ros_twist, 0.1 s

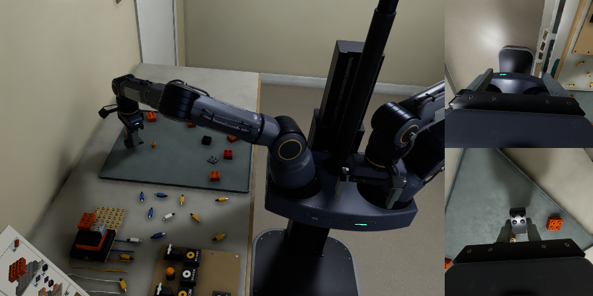R -69 -727 56, 0 -1 -100, -72 -69 0, 31. L 308 -21 264, 0 0 -100, 0 -100 0, 110. Base. Camera 945 -304 906, -77 -7 -64, -12 99 4

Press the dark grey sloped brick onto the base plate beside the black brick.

right_twist: {linear: {x: 0.053, y: -0.004, z: 0.030}, angular: {x: 0.00, y: 0.00, z: -0.04}}
right_gripper: {position: 0.000}
left_twist: {linear: {x: 0.000, y: 0.000, z: 0.000}, angular: {x: 0.00, y: 0.00, z: 0.00}}
left_gripper: {position: 0.110}
cmd_vel: {linear: {x: 0.000, y: 0.000}, angular: {z: 0.00}}
